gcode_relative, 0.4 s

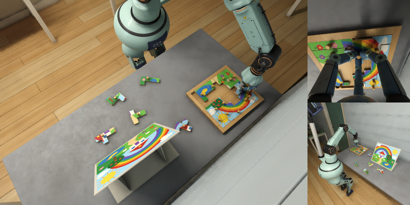R 571 135 51, 0 0 -100, 79 -61 0, 8, tips 0 -12 146, 10 6 146, -10 5 146. Base. Camera 679 -517 932, -34 25 -91, 63 78 -2

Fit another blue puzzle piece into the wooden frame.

G91 G1 X0.5 Y0.4 Z-3.4 A-0.3 B0.0 C0.5 S0.0
